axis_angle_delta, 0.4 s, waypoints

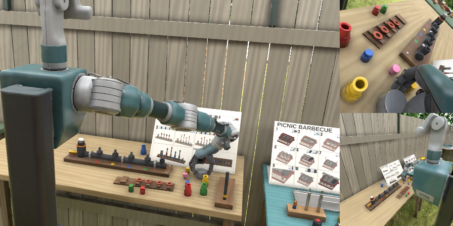R 525 -432 31, 0 0 -100, -18 98 0, 47, tips 15 15 124, 24 77 125, 7 77 125, -10 40 66, -22 39 59. Base. Camera -869 -568 745, 93 20 -30, 22 -97 5

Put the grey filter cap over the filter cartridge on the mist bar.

position: 0.0 0.0 0.0; gripper: 2.9; thumb: 0.0 0.4 0.0; index: 0.0 -0.4 0.0; middle: 0.0 -0.3 0.0; ring: 0.0 0.0 0.0; little: 0.0 0.0 -0.1
base: 0.0 0.0 0.0
